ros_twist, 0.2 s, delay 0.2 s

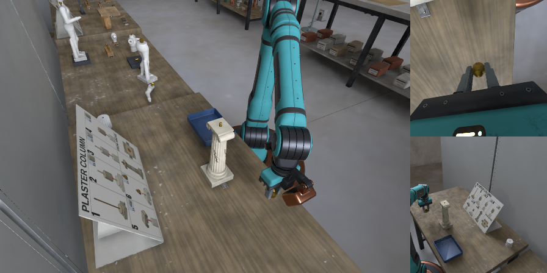R 442 304 72, 0 0 -100, -96 29 0, 27. Camera 913 439 717, -54 -50 -68, -69 72 2

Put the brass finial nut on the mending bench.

twist: {linear: {x: -0.003, y: 0.003, z: -0.061}, angular: {x: -0.04, y: 0.00, z: -0.06}}
gripper: {position: 0.017}
